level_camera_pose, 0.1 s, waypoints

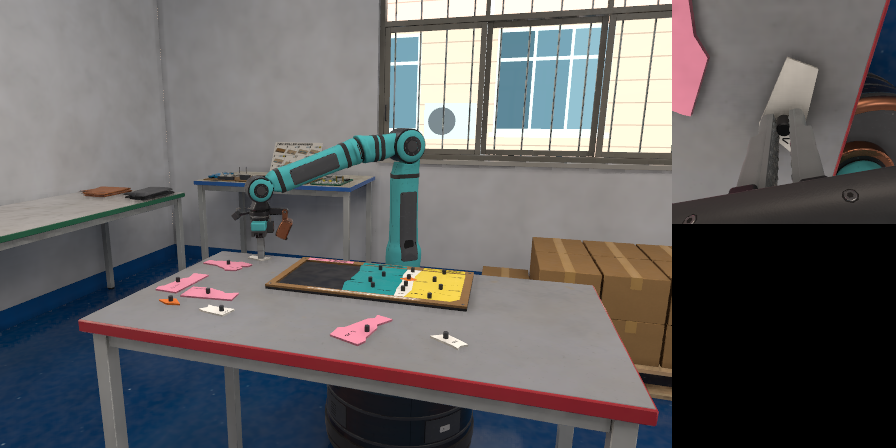R -255 458 1634, 0 100 0, -2 0 100, 11. Base. Camera 477, 0 21 98, 100 0 0
R436615658500600500498500600011 B500500500

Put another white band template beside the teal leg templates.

R436609658500600501497499600000 B500501500
